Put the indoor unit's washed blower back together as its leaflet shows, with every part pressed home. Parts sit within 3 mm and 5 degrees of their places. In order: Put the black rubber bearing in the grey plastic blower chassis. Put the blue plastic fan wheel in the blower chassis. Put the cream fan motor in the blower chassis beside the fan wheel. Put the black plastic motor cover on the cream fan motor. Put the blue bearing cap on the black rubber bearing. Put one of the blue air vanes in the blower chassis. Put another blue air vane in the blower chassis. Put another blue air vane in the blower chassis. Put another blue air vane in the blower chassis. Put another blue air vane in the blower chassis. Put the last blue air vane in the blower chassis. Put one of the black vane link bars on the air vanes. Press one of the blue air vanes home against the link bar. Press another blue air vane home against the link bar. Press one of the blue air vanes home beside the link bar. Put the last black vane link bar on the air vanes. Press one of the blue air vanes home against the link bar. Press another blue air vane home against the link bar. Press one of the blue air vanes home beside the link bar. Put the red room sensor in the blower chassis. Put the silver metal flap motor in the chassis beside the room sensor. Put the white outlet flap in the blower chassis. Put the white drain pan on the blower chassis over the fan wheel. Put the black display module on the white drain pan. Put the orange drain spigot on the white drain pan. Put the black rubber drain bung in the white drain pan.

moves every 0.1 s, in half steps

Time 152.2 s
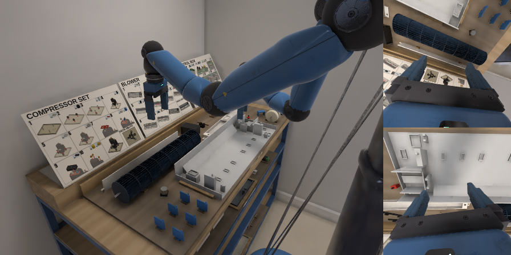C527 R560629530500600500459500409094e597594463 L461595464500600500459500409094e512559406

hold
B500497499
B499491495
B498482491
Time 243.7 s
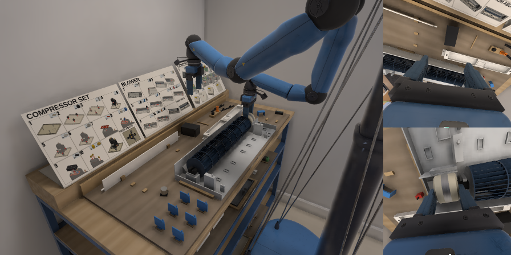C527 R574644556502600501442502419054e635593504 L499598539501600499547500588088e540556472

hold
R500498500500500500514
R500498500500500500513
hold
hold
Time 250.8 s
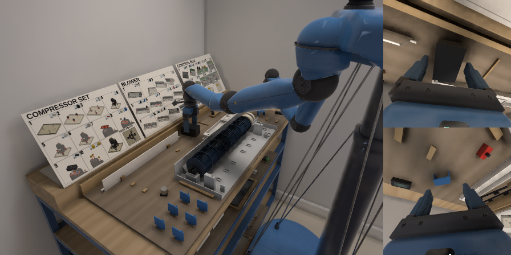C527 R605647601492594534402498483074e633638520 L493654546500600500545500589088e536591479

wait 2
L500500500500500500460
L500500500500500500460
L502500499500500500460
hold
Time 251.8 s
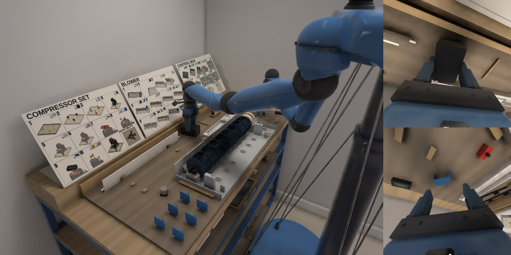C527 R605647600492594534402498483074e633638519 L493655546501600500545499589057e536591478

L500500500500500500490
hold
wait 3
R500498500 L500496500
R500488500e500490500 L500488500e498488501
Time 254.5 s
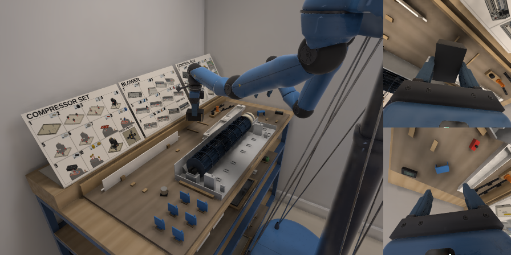C527 R606631601493595530401498483074e633618520 L500633548500600500517500599057e540575479

R500512497494500499500 L530490508499464498500
R500510500494500499500 L530490508500464500500
R501510502494500499500 L530490511500464500500
R503512500496500498500 L531490510500464500500
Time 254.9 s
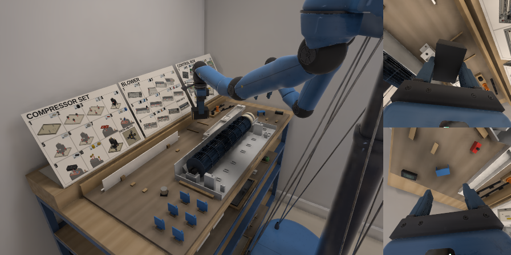C527 R606634601494596526401499483074e633618521 L507631551500600500485500599057e544576480

R503512500496500498500 L533490506500464500500
R503512498494500499500 L533492506500464500500
R504512499 L532492507500464500500
R503514500497500500500 L530492508500464500500
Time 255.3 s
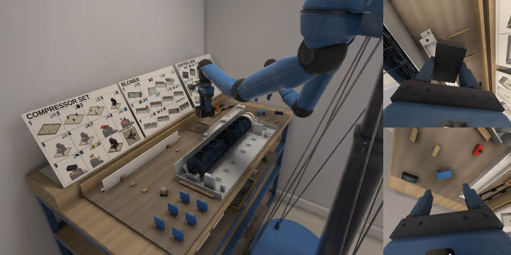C527 R607637601495597523401499483074e633618521 L515629552500600500458500591057e547579480

R503516500494500499500 L530490508500464500500
R503514500494500499500 L529490506499464498500
R503512500494500499500 L529492506499464498500
R503512500496502498500 L529492506500464500500
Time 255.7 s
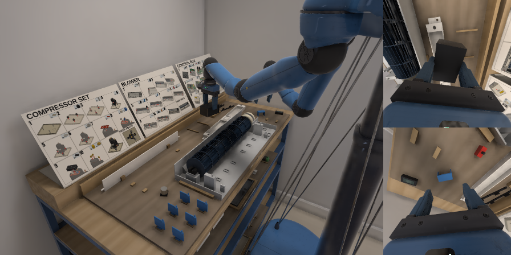C527 R607640601496598519401499483074e633617522 L521627554501600500434501575057e551579481

R503514500496502498500 L528492502500464500500
R502514499494500499500 L530494504500464500500
R502512499 L533496506500464500500
R502512499496500498500 L536496506500464500500
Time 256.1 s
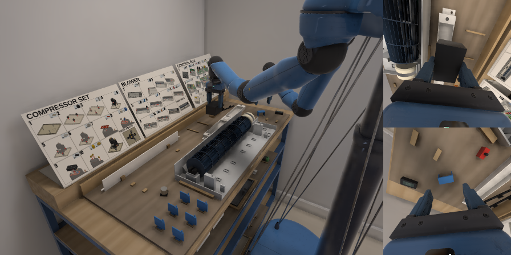C527 R607643601497599516401500484074e633617523 L528626555500600500416500554057e554581481

R502514499494500499500 L540496504500464500500
R500514500494500499500 L543498502500464500500
R500512500494500499500 L542500500500464500500
R500512500 L540502501499464498500
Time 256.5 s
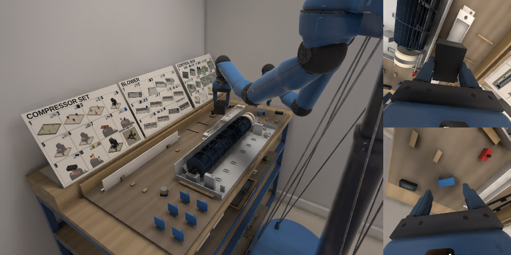C527 R608647601498599512401500484074e633617524 L537626556500600500404500528057e559584481

R502512499497500500500 L537500501499462498500
R502512499496500498500 L537500501500464500500
R500512500496500498500 L538500502500464500500
R500512500497500500500 L540500501500464500500
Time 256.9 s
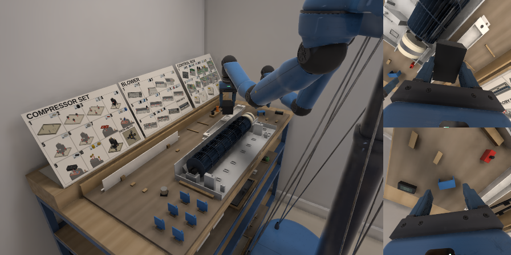C527 R608649601499600509401501484074e632617524 L546626556500600500400500500057e563585481

R502512499497500500500 L540500498500464500500
R503512498497500500500 L540500498502464499500
R502512499497500500500 L540498498502464499500
R500514497496500501500 L539500499500464500500
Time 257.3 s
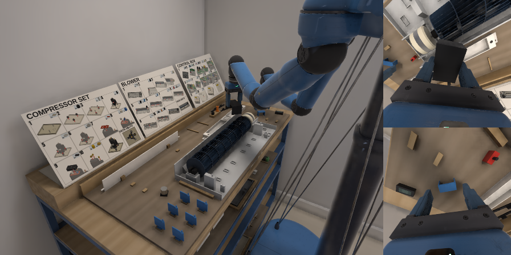C527 R608652601499600507401501484074e633617525 L554626556500600501404501472057e567587480

R500514497 L540502501500464500500
R502514499497500500500 L543500502500464500500
R500514497 L544498500499464498500
R500514500497500500500 L542500500499464498500
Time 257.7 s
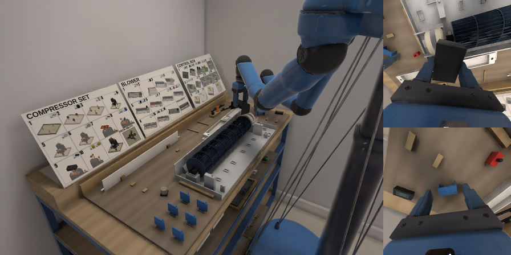C527 R608656601499600504401500484074e633617525 L564626557500600500416500446057e572588480

R500514500496500501500 L540500501500464500500
R500512500497500500500 L534506500500464500500
R499512498497500500500 L532510500500464500500
R500512497497500500500 L526512499500470500500
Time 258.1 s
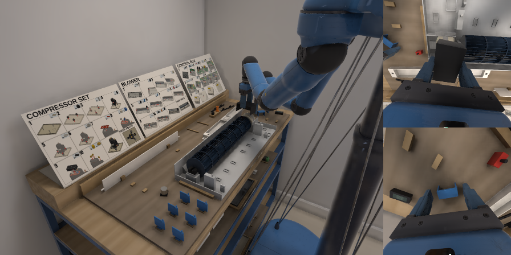C527 R608659600500600501401500484074e632616525 L572628557500600500434500425057e576589479

R502508499497500500500 L517510500500478500500
L509504499
L502500499500498500500
hold
hold
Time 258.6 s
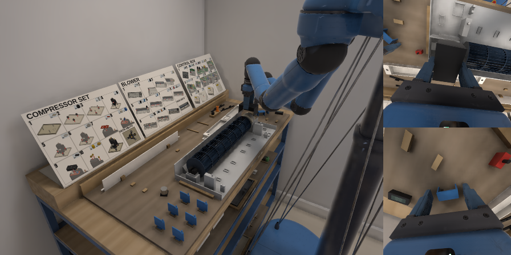C527 R608660600500600500401500484074e632616526 L574629557500600500442500419057e577589479

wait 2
L502502499
L503506500
L503508500
L500508500
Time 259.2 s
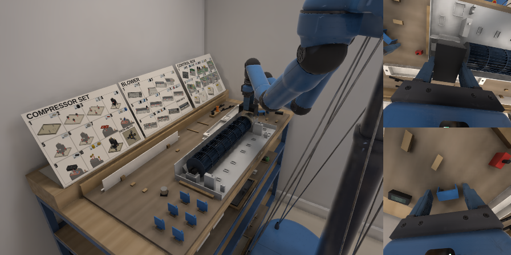C527 R608660600500600500401500484074e632616526 L574630557500600500442500419057e577589479

L500510500500498500500
L500512500
R500500500 L500510500
L501510502
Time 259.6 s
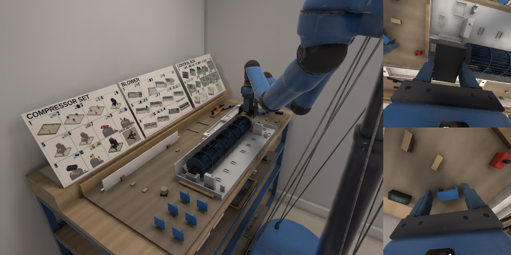C527 R608660600500600500401500484074e632616526 L574633557500600500442500418057e577590479

L501510502
L500510500
L502510499
L502510499
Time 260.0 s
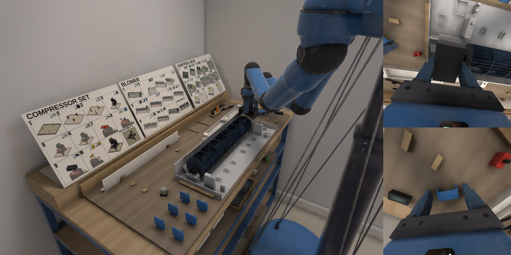C527 R608660600500600500401500484074e632616526 L575635557500600500442500418057e577590478

L502510499500500503500
L499510498
L499510498500500500500
L499510498
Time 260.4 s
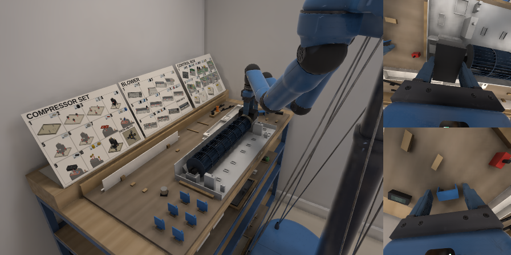C527 R608660600500600500401500484074e632616526 L575637557499600500442499418057e577591478

L500508500
hold
hold
hold
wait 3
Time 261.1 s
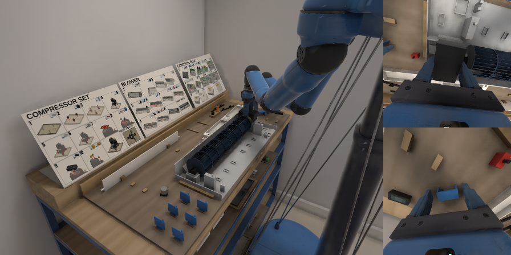C527 R608660600500600500401500484074e632616526 L575639557499600500442499418057e577591478

L500502500
L500504500
L500504500
L500504500
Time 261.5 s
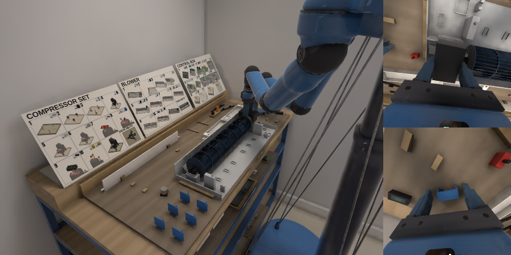C527 R608660600500600500401500484074e632616526 L574640557499600500442499418057e577591478

L499504498
L499506498
L500508497
L500510497
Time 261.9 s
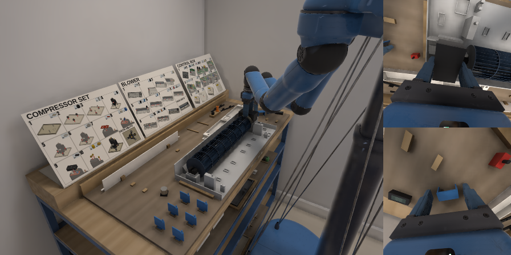C527 R608660600500600500401500484074e632616526 L574640557500600500442500418057e577591478

L500500500500500500500
L500500500498500501500
hold
L502498499
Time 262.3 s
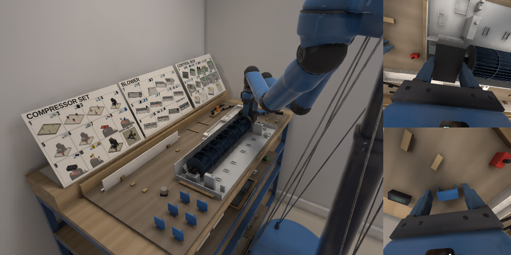C527 R608660601500600500401500484074e632616526 L574640557499600500442499418057e577591478

hold
hold
L500500497
L500502497
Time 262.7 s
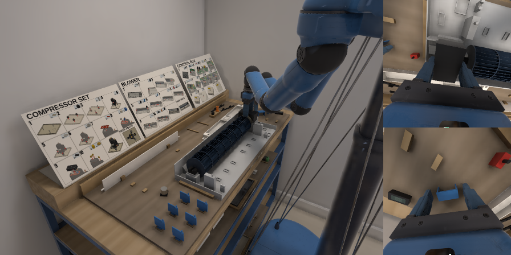C527 R608660600500600500401500484074e632616526 L574640557499600500442500418057e577591478

L499502498
hold
hold
L499498498
hold
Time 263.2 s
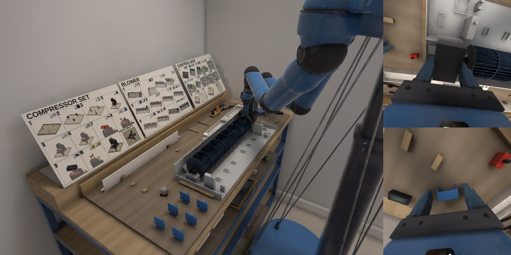C527 R608660600500600500401500484074e632616526 L574640557499600500442499418057e577591478

hold
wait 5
L500502500
hold
L500504500
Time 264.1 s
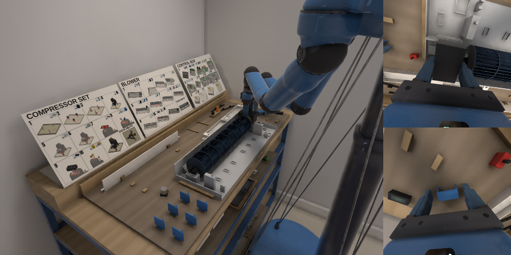C527 R608660600500600500401500484074e632616526 L574641557500600500442499418057e577591478

L500504500
L500504500
L500506500
L500506500
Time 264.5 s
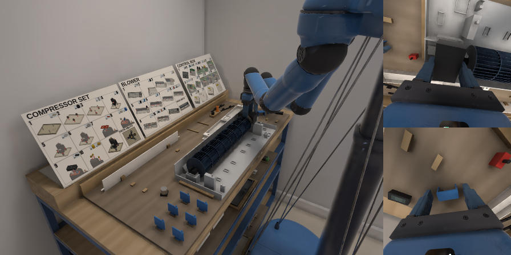C527 R608660600500600500401500484074e632616526 L574642557499600499442499418057e577591478

L500504500
L499506498
L499508498498500501500
L499510498
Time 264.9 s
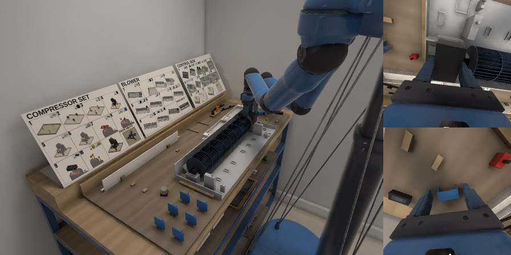C527 R608660600500600500401500484074e632616526 L574642557499600500442500418057e577591478

L498512497
L497500500500500500500
hold
hold
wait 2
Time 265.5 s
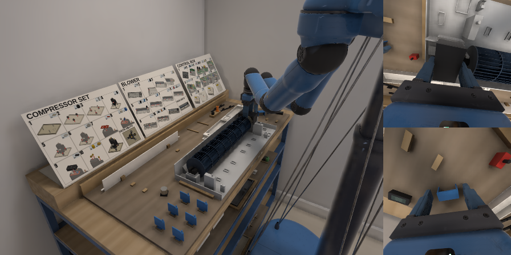C527 R608660600500600500401500484074e632616526 L574642557500600500442500418057e577591478

hold
R500500500500500500460 L498500497498500501514
R500500500500500500460 L498500497498500501512
R500500500500500500460
hold
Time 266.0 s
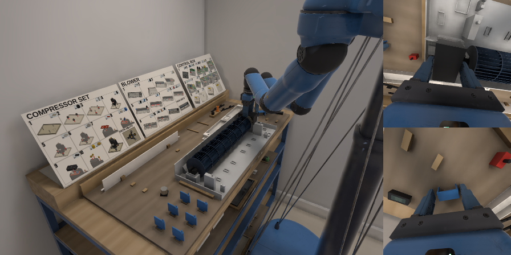C527 R608660601500600500401500484054e632616526 L574642557499600500442500418069e577591477

R499498498500500500460
R499498498500500500460
R500500500500500500490
R500500500500500500490
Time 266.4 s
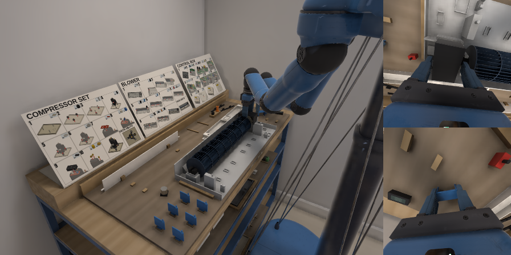C527 R608660600500600500401500484045e632616526 L574642557499600500442499418069e577591478

R500500500500500500490
hold
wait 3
R498482497 L500488500
R497466495 L500474500
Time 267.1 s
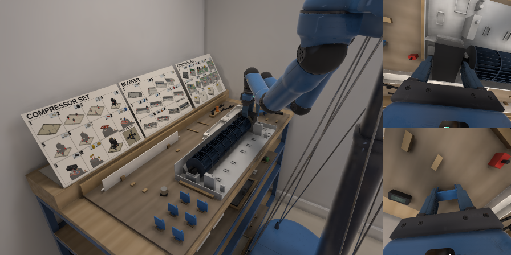C527 R608659600500600500401500484045e632616526 L574641557499600499442499418069e577591478

R494452495506502501500 L500460500
R490440493510504503500 L499452498502500499500
R488436494515504507500 L491448491
R487436499520502508500 L481452479503500500496
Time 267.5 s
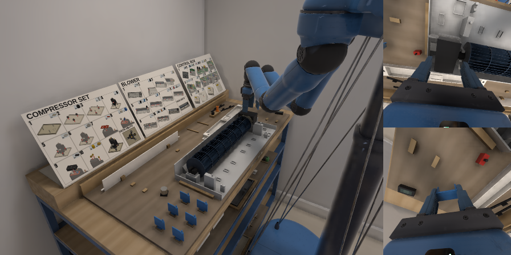C527 R606647599497600508401498486045e632617524 L573631556499600501442500418069e576590478

R484436499523502508500 L463466462513500505500
R479436495521502509500 L448482444523500508493
R468442479518504512500 L439492431524500510500
R452450460515506514500 L432494428521498509489
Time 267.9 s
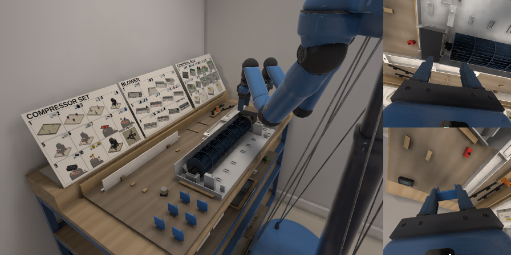C527 R601633597490597524401493487045e632618520 L563626545494599515442509419062e573603465

R439470442509508513500 L430496429515498511500
R430490429502508513500 L430498429511498512497
R425496426498508514500 L430498432510498510500
R423494427495506513500 L431496434507498510497
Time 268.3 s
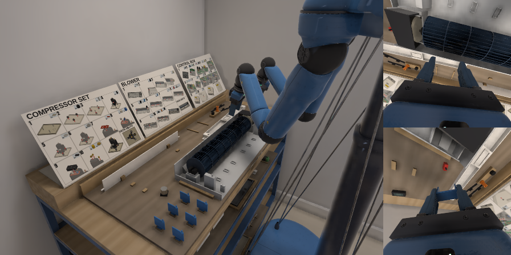C527 R586628583482594528402484493045e632619512 L547625530487596526442513419055e570612449

R425492428492506513500 L430496429504498512500
R427488429492506513500 L432498425501498512496
R431488427492506513500 L431496424500498510500
R434490424489508513500 L430494422500498510497
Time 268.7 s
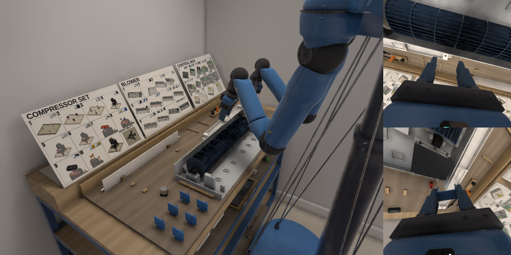C527 R570626567475593525403474499045e631620508 L532624514479594527442511419048e568616437

R432492421488508511500 L431494424500498510500
R427494417488506511500 L435494426499498508500
R424496417487506509500 L439498421497498507500
R425498418486506508500 L446502413496498505500
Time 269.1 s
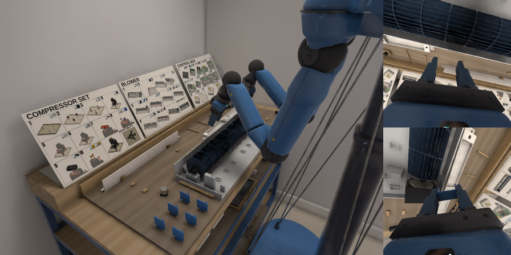C527 R556625551470593520406468506045e627619507 L519623499474593527443508418045e568618428

R426496420487506506500 L456504406496500505500
R428492423486506505500 L465508402496500505500
R430492425486508505500 L469510404495500503500
R430496422487508502500 L468510407494498502500
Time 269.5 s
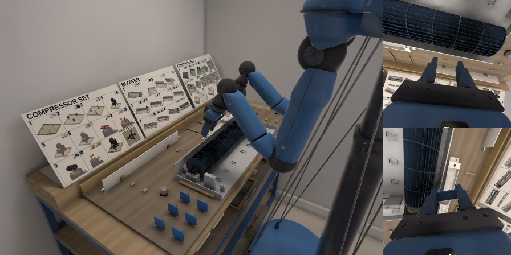C527 R539623531466593511408465516045e618618506 L509624475470592525442503418045e571620418

R432502418486508500500 L464510408494498502500
R437504415486508498500 L461512407494500502500
R444506415488510496500 L463512406494500502500
R453504416487512495500 L464512408494498502500
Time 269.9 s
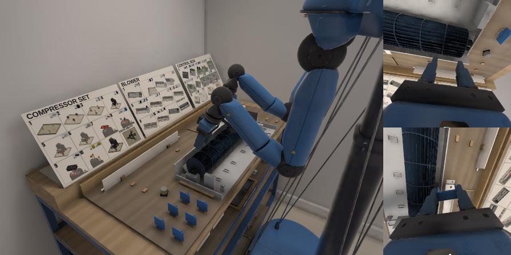C527 R525624512469595505409469526045e608615502 L501627454469593521443500418045e575621412

R457504412487512492500 L465508409495498503500
R461506407489512491500 L468504410494500502500
R463508406490514490500 L465502409
R462510409492514489500 L462502412496500501500
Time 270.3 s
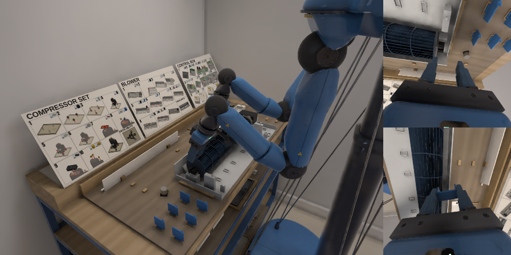C527 R516626492476597500410478538045e598610496 L494628434468593518443497418045e575621411

R462510409494514487500 L462506409494498502500
R464508411496514483500 L462506409
R466506411498514480500 L465506409496500501500
R466506411499514478500 L467508408496500501500
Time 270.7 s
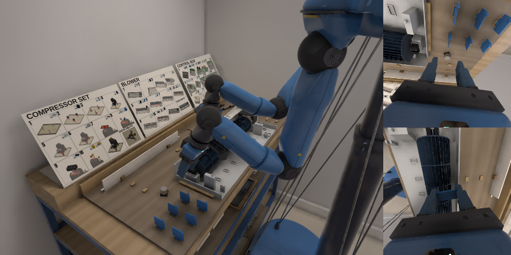C527 R509628474487599499412489547045e586601487 L487629417467593516443494418045e570620409

R466508414501514480500 L464508408
R465508417502514486500 L460508409497498500500
R470504430501512494500 L468506420496500498500
R477502447499508498500 L479504439
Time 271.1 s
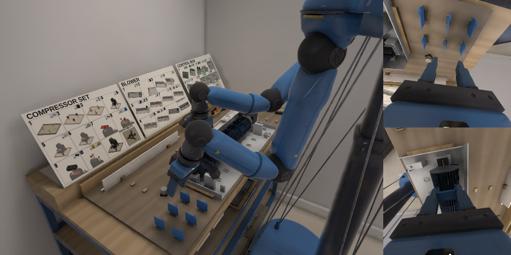C527 R500630454500600501418500557045e575588477 L478631394468594514443493418045e561619405

R489500471498504501500 L491500467
R497498492 L499498491
hold
R501500502
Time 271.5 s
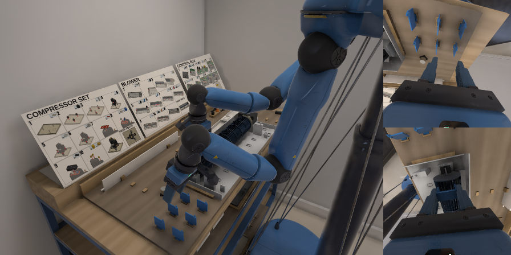C527 R499630450500600500419500558045e573586475 L477631390468594514443493418045e559619403

hold
L499500498
L499500498
L497500500
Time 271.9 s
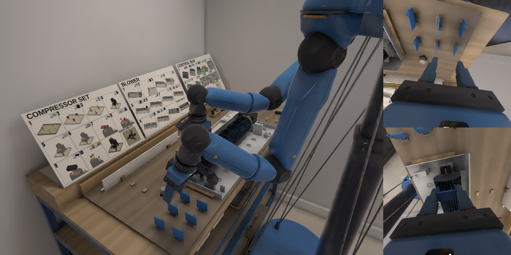C527 R499630450500600500419500558045e573586475 L477632390468594514443492418045e559619404

hold
hold
hold
hold
B500503500
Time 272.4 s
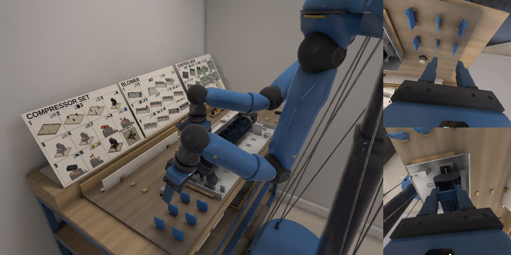C527 R499630450500600500419500558045e573586475 L476632390468594513443492418045e559618403

B500510500
B500519500
B500521500
B500514500
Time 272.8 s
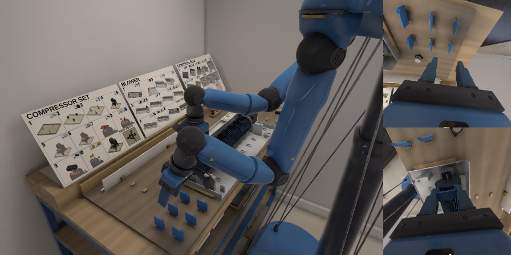C527 R495630445500600500419500558045e570586470 L473631385468594513443492418045e555618398

hold
hold
hold
hold
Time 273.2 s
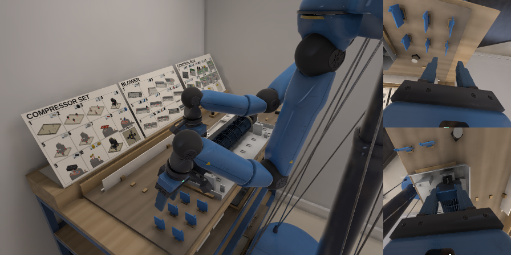C527 R495630444500600500419500558045e569586469 L472631384468594513443492418045e555618397

hold
hold
hold
hold
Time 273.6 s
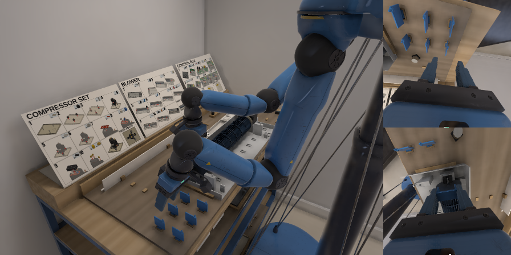C527 R494630443500600500419500558045e569586469 L471632383468594514443493418045e555618397

hold
hold
R500502500
R498506497
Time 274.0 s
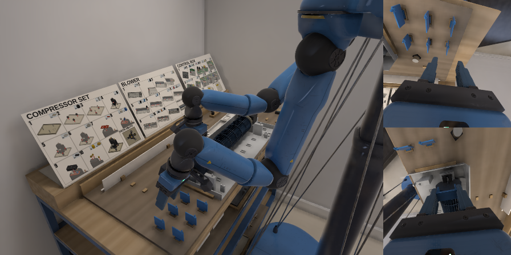C527 R495630444500600500419500558045e569586469 L472631384468594513443492418045e555618397

R497508495
R498510497
R500510500
R502510503
